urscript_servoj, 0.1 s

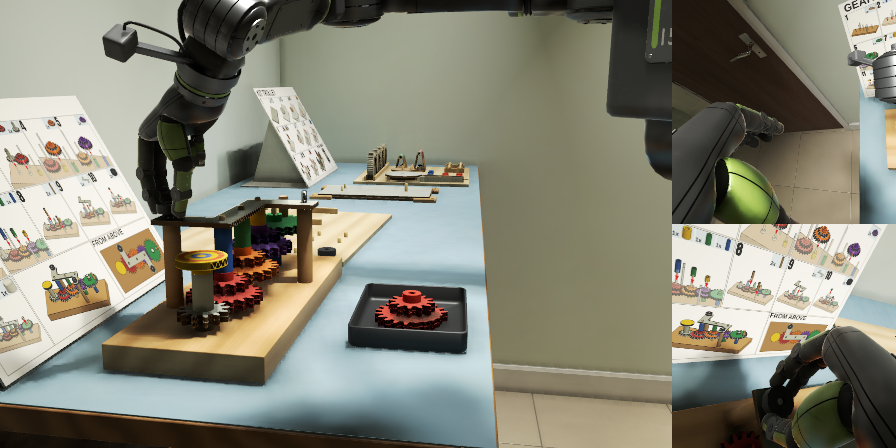R joints 90 38 -101 86 58 -97 119, 562 -298 972, 0 0 -100, 34 -94 0, 22, tips 15 28 124, 24 65 125, 5 65 125, -10 43 56, -22 42 51. L joints 108 6 -63 95 71 -115 81, 424 -45 1273, 0 0 -100, -100 0 0, 96, tips 15 12 123, 21 -106 124, 4 -106 125, -13 -107 122, -28 -104 102. Torso joints 472. Base. Camera 665 493 1108, -35 -91 -20, -93 36 0
servoj([1.5703, 0.6717, -1.7658, 1.4987, 1.0170, -1.6864, 2.0753]) # right
rq_move(197) # right
set_thumb([0.015, 0.028, 0.124]) # right
set_index([0.024, 0.065, 0.125]) # right
set_middle([0.005, 0.065, 0.125]) # right
set_ring([-0.010, 0.043, 0.056]) # right
set_little([-0.022, 0.042, 0.051]) # right
servoj([1.8839, 0.0996, -1.0978, 1.6622, 1.2464, -2.0152, 1.4079]) # left
rq_move(0) # left
set_thumb([0.015, 0.012, 0.123]) # left
set_index([0.021, -0.106, 0.124]) # left
set_middle([0.004, -0.106, 0.125]) # left
set_ring([-0.013, -0.107, 0.122]) # left
set_little([-0.028, -0.104, 0.102]) # left
set_torso([0.472])
set_base([0.000, 0.000, 0.0000])

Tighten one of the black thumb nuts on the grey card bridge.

servoj([1.5291, 0.5237, -1.7118, 1.2218, 1.1477, -1.8758, 2.3600]) # right
rq_move(237) # right
set_thumb([0.019, 0.044, 0.120]) # right
set_index([0.023, 0.056, 0.123]) # right
set_middle([0.006, 0.056, 0.122]) # right
set_ring([-0.010, 0.042, 0.056]) # right
set_little([-0.021, 0.042, 0.051]) # right
servoj([1.8796, 0.0998, -1.1005, 1.6658, 1.2439, -2.0130, 1.4112]) # left
set_torso([0.474])
set_base([0.000, 0.000, 0.0002])
